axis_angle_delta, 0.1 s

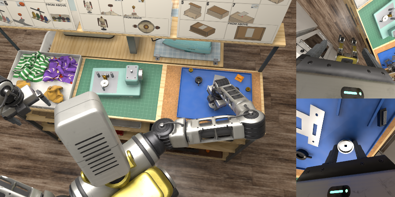R 92 -570 26, 0 0 -100, -97 26 0, 47. L 386 118 422, 0 0 -100, 0 -100 0, 110. Base. Camera -152 -64 1236, 36 -20 -91, -60 -80 -7

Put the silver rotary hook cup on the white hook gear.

right position: 0.5 0.4 3.5; rotation: 0.00 0.00 1.00 3.5; gripper: 3.7
left position: 0.0 0.1 0.0
base: 0.0 0.0 0.0
